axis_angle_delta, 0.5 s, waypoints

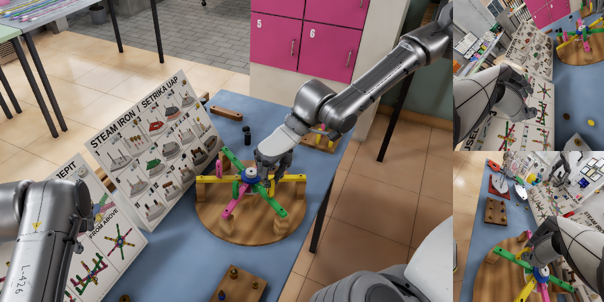R 503 85 155, 1 5 -100, 0 100 5, 0, tips 17 40 134, 18 61 135, 7 48 68, -11 47 61. L 483 532 244, 0 0 -100, -92 40 0, 32, tips 15 -27 134, 25 -75 135, 7 -75 135, -11 -44 71. Base. Camera -8 464 804, 68 -34 -66, -46 -89 -2

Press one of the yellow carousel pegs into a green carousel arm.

right position: 0.1 0.0 -0.9; rotation: -0.24 0.84 -0.48 0.1; thumb: 0.4 2.7 -1.1; index: 0.4 -2.6 -1.2; middle: 0.0 -0.1 0.0; ring: 0.0 0.0 0.0
left position: 0.0 0.0 0.0; rotation: 0.16 -0.99 0.00 0.1; gripper: 3.2; thumb: 0.0 0.1 0.0; index: 0.0 0.1 0.0; middle: 0.0 0.0 0.0; ring: 0.0 0.0 0.0
base: 0.0 0.0 0.0
